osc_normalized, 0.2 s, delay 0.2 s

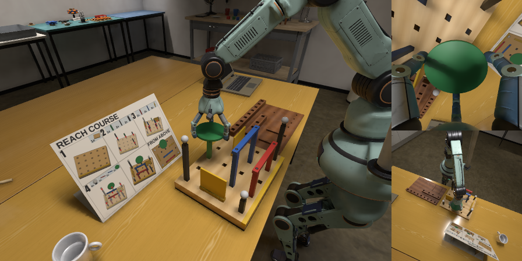R 427 287 899, 0 0 -100, 100 -3 0, 113, tips 0 -67 147, 56 31 147, -55 30 147. Base. Camera 90 865 1373, 47 -67 -58, -82 -57 -1

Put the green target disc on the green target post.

[-0.005, 0.003, -0.003, 0.000, 0.000, 0.000, -0.39, 0.000, 0.000, 0.000, 0.000, 0.000, 0.000, 0.000, 0.000, 0.000, 0.000, 0.000, 0.000]
